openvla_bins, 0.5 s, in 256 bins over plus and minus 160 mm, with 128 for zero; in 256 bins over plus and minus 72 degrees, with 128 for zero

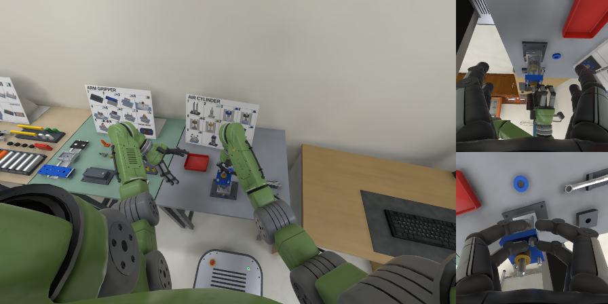R 15 84 792, 0 59 81, 92 31 -23, 10, tips 18 -14 131, 18 12 130, -18 14 130, -18 -14 130. L -217 67 739, 64 53 56, 15 -80 58, 126, tips 18 74 147, 18 -74 147, -18 -74 147, -18 74 147. Base. Camera 840, 0 -59 -81

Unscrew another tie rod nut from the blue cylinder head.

131 130 127 128 143 150 30 128 128 128 128 128 128 128 128 128 128 128 128 128 128 128 128 128 128 255 128 128 128 128 128 128 128 128 128 128 128 128 128 128 128
